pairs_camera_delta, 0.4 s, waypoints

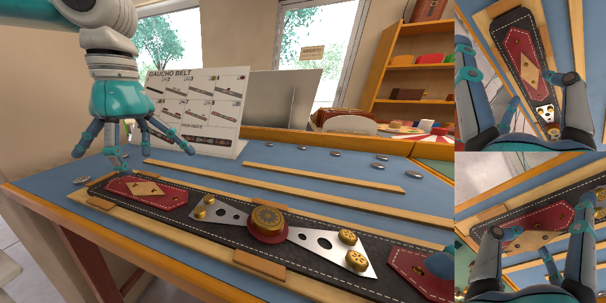R 268 101 132, 0 92 39, -4 -39 92, 39, tips 0 -24 123, 90 0 114, 0 28 123, -90 0 114. L -161 13 271, 0 92 38, -6 -38 92, 54, tips 0 34 123, 97 0 108, 0 -34 123, -96 0 108. Base. Camera 1059, 0 -92 -38

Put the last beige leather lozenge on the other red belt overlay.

R: position x=+3 y=+19 z=-3 rotation rx=-0.3 ry=+0.0 rz=+0.0 grip=-15 thumb thumb_x=+0 thumb_y=+2 thumb_z=-1 index index_x=+3 index_y=+0 index_z=-2 middle middle_x=+0 middle_y=-4 middle_z=-1 ring ring_x=+0 ring_y=+0 ring_z=+0 | L: position x=+0 y=+0 z=+0 grip=+1 thumb thumb_x=+0 thumb_y=+1 thumb_z=+0 index index_x=+0 index_y=+0 index_z=+0 middle middle_x=+0 middle_y=+0 middle_z=+0 ring ring_x=+0 ring_y=+0 ring_z=+0 | base forward=+0 left=+0 turn_left=+0.0
